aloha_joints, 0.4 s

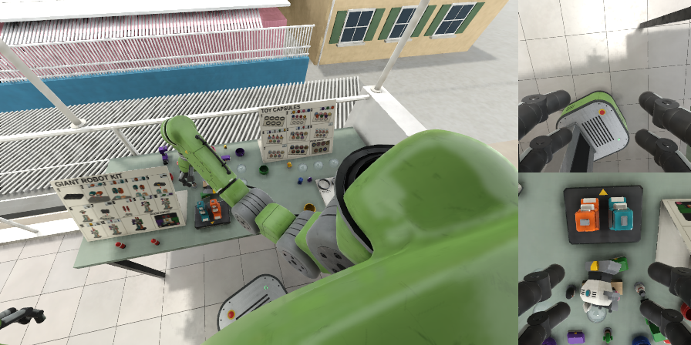R joints -15 16 38 65 105 164 54, 556 -69 238, 1 0 -100, 39 92 1, 69, tips 19 -41 146, 18 44 147, -18 39 146, -18 -40 146. L joints 47 -19 82 49 120 148 -136, 360 494 230, -1 -1 -100, 87 -50 0, 57, tips 19 36 147, 18 -37 146, -18 -37 147, -18 36 147. Torso joints 840. Base. Camera 94 -38 856, 48 -32 -82, -55 -84 0
[0.817, -0.329, 1.424, 0.861, 2.100, 2.576, -2.380, 0.45, 0.019, 0.036, 0.147, 0.018, -0.037, 0.146, -0.018, -0.037, 0.147, -0.018, 0.036, 0.147, -0.262, 0.274, 0.662, 1.142, 1.840, 2.867, 0.936, 0.55, 0.019, -0.041, 0.146, 0.018, 0.044, 0.147, -0.018, 0.039, 0.146, -0.018, -0.040, 0.146, 0.840, 0.000, 0.000, 0.000]

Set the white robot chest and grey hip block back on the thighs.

[0.817, -0.328, 1.423, 0.861, 2.100, 2.576, -2.379, 0.45, 0.019, 0.036, 0.147, 0.018, -0.037, 0.146, -0.018, -0.037, 0.147, -0.018, 0.036, 0.147, -0.263, 0.195, 1.041, 0.843, 1.826, 2.883, 0.922, 0.52, 0.019, -0.041, 0.147, 0.018, 0.041, 0.147, -0.018, 0.041, 0.146, -0.018, -0.041, 0.146, 0.840, 0.000, 0.000, 0.000]
